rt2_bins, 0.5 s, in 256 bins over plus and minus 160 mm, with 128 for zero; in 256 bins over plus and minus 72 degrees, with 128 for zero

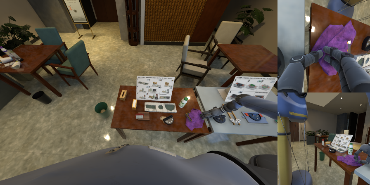R 550 -648 808, -4 43 -90, -7 90 43, 0, tips 0 -13 176, 15 7 178, -15 11 179. Base. Camera 129 -6 1742, 60 5 -80, 8 -100 -1

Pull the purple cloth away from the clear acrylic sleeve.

0 127 144 165 113 126 135 33 128 83 125 128 169 126 128 165 126 128 128 128
